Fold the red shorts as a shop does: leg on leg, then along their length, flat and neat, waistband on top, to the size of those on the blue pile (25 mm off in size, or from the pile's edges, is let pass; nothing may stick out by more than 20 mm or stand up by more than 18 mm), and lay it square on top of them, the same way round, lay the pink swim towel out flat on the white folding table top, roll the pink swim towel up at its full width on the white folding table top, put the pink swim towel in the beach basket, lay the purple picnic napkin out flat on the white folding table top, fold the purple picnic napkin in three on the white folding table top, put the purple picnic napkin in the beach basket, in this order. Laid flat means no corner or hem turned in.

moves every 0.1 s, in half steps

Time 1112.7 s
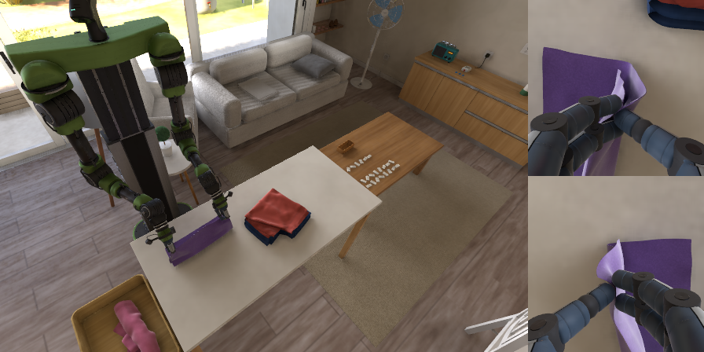C548 R410808407509599487443516580000t500490645i512505647m488505647e320752472 L466810455511599489570484430000t500507643i512496646m488501645e404751547

R512488480 L514488482
L505492491
hold
hold
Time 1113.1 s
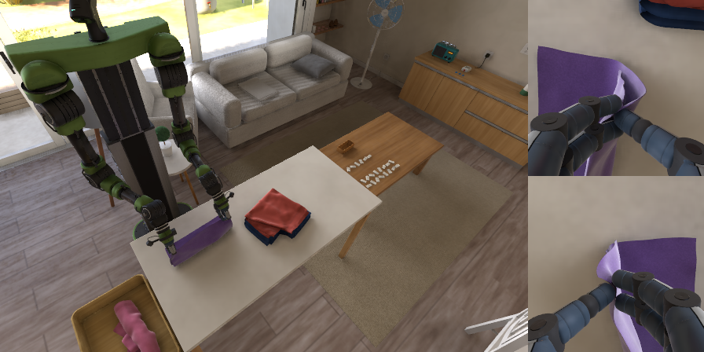C548 R411807405508599489442514581000t500490645i512505647m488505647e323752470 L468808453510599490570486430000t500507643i512496646m488501645e405752545

hold
L499500498
hold
hold
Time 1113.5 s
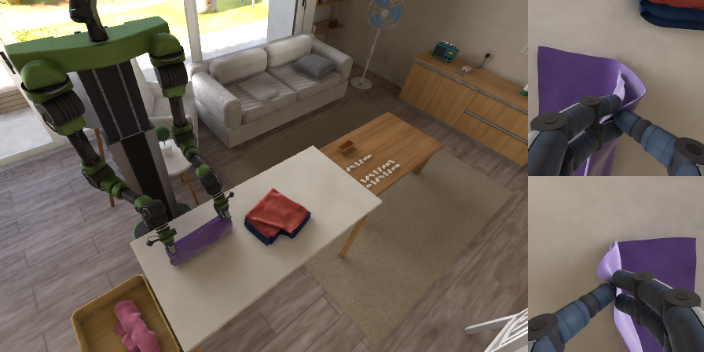C548 R411807405508599489443514581000t500490645i512505647m488505647e323752470 L468808453510599490570486430000t500507643i512496646m488501645e405752545

hold
hold
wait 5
R497506500 L497506500
R497512502499500498500 L496514501
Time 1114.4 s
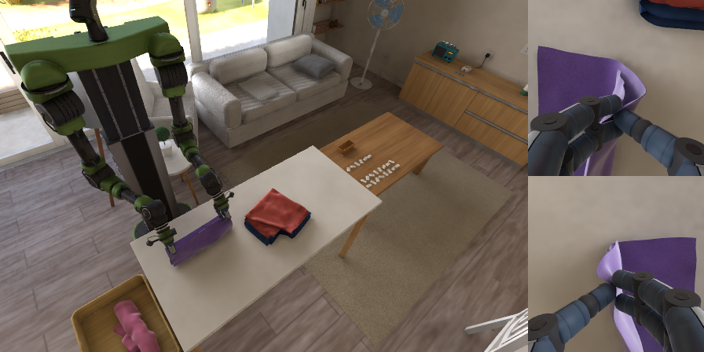C548 R411807405508599489443514581000t500490645i512505647m488505647e323752470 L468808453510599490570486430000t500507643i512496646m488501645e405752545

R494516505 L497518502499500498500
R494516505498500497500 L497520502
R492516506496500498500 L495520504498500497500
R492518506496500498500 L495520504496500495500
